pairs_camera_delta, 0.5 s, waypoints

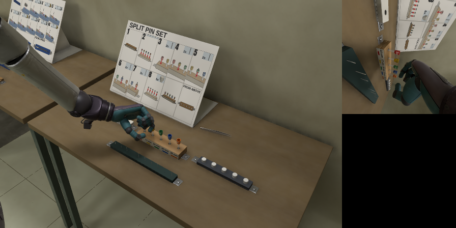R -68 67 971, 70 70 -10, 58 -50 64, 8, tips 18 31 106, 18 63 108, 6 44 74, -10 40 66, -21 39 59. Base. Camera 725, 0 -79 -61

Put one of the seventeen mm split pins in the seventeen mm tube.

position x=+13 y=+81 z=-20 rotation rx=+5.2 ry=-4.1 rz=+5.8 grip=+1 thumb thumb_x=+0 thumb_y=+0 thumb_z=+0 index index_x=+0 index_y=+0 index_z=+0 middle middle_x=+0 middle_y=+0 middle_z=-1 little little_x=+0 little_y=+0 little_z=+0 | base forward=+0 left=+0 turn_left=+0.0
